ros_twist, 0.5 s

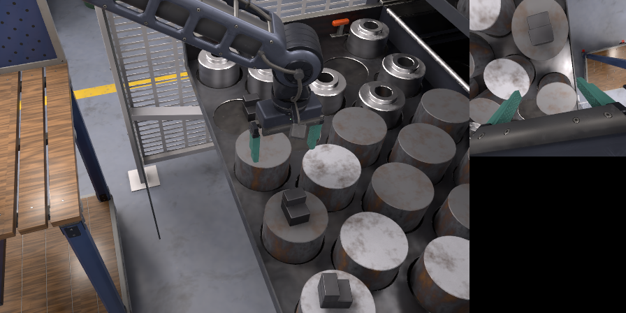R 410 721 159, 0 0 -100, 0 -100 0, 110. Camera 940 455 801, -63 19 -75, 29 96 0

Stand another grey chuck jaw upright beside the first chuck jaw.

twist: {linear: {x: 0.146, y: -0.016, z: -0.001}, angular: {x: 0.00, y: 0.00, z: 0.00}}
gripper: {position: 0.110}
